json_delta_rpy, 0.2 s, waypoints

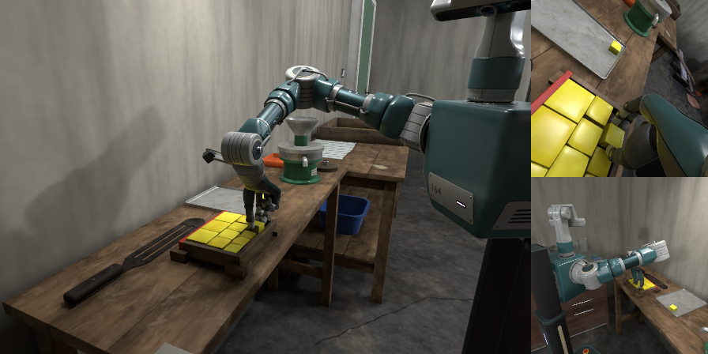R 458 -198 64, 4 11 -99, -50 -86 -12, 32, tips 15 22 125, 24 68 126, 6 69 125, -10 41 61, -21 40 55. Base. Camera 479 551 418, -6 -95 -30, -100 6 0

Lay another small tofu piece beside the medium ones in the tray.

{"arm": {"position": {"x": -1.1, "y": -3.2, "z": -3.4}, "rotation": {"roll": 4.7, "pitch": -2.5, "yaw": -0.1}, "grip": 0.18, "thumb": {"thumb_x": 0.8, "thumb_y": 5.2, "thumb_z": -0.7}, "index": {"index_x": -0.7, "index_y": -3.2, "index_z": -0.6}, "middle": {"middle_x": -0.1, "middle_y": -1.7, "middle_z": -0.4}, "ring": {"ring_x": -0.1, "ring_y": -0.3, "ring_z": 0.1}, "little": {"little_x": 0.2, "little_y": -0.5, "little_z": 0.4}}}
